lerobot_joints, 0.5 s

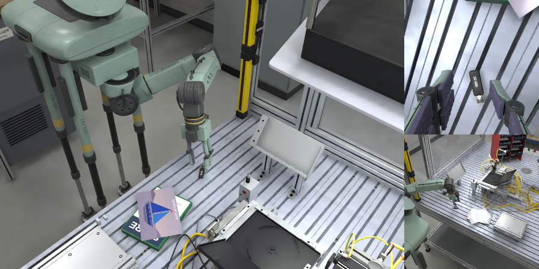R joints -62 108 67 116 -109 -91 9, 664 -27 72, 22 -8 -97, -92 -36 -17, 45. Torso joints 580. Camera 1242 -644 938, -51 55 -66, 73 68 1
{"j1.pos": -62.1, "j2.pos": 108.4, "j3.pos": 67.0, "j4.pos": 116.2, "j5.pos": -108.6, "j6.pos": -91.0, "j7.pos": 9.5, "grip.pos": 37, "t1.pos": 580.3}

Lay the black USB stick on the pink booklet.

{"j1.pos": -56.0, "j2.pos": 111.1, "j3.pos": 71.6, "j4.pos": 106.0, "j5.pos": -115.1, "j6.pos": -99.6, "j7.pos": 0.8, "grip.pos": 38, "t1.pos": 580.3}
